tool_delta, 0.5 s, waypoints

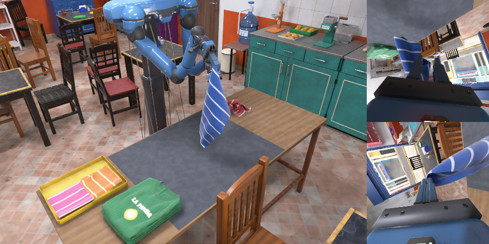R 153 565 1377, 39 53 -75, -25 85 47, 2. L 195 831 1591, 21 62 -76, 94 -34 -2, 30. Base. Camera 1981, -2 56 83, 100 3 0

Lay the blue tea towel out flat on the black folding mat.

R470500498500513508498 L451478523489483470500 B500500500
